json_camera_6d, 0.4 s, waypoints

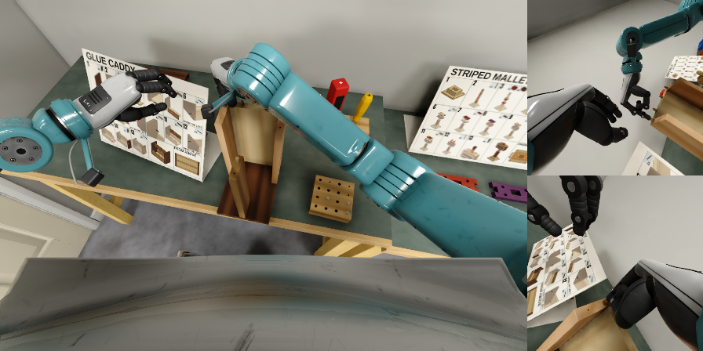R -91 -179 535, -17 27 95, -39 -90 19, 0, tips 21 45 80, 17 48 124, 6 44 74. L -193 -150 448, 42 -26 87, -62 62 48, 21, tips 15 -29 124, 21 -65 126, 4 -65 126. Base. Head 0 62. Camera 1479, 0 -47 -88
{"right": {"position": [-0.091, -0.179, 0.535], "rotation": [-0.906, 0.335, -0.260, -0.388, -0.901, 0.192], "gripper": 0.000, "thumb": [0.021, 0.045, 0.080], "index": [0.017, 0.048, 0.124], "middle": [0.006, 0.044, 0.074]}, "left": {"position": [-0.193, -0.150, 0.448], "rotation": [0.668, 0.737, -0.101, -0.617, 0.625, 0.478], "gripper": 0.021, "thumb": [0.015, -0.029, 0.124], "index": [0.021, -0.065, 0.126], "middle": [0.004, -0.065, 0.126]}, "base": [0.000, 0.000, 0.000], "head": [0.000, 1.084]}

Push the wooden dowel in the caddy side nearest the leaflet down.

{"right": {"position": [-0.090, -0.169, 0.555], "rotation": [-0.908, 0.334, -0.253, -0.389, -0.896, 0.213], "gripper": 0.000, "thumb": [0.021, 0.045, 0.080], "index": [0.016, 0.047, 0.124], "middle": [0.006, 0.044, 0.074]}, "left": {"position": [-0.193, -0.151, 0.450], "rotation": [0.666, 0.739, -0.101, -0.618, 0.623, 0.479], "gripper": 0.021, "thumb": [0.015, -0.029, 0.124], "index": [0.021, -0.065, 0.126], "middle": [0.004, -0.065, 0.126]}, "base": [0.000, 0.000, 0.001], "head": [0.001, 1.083]}
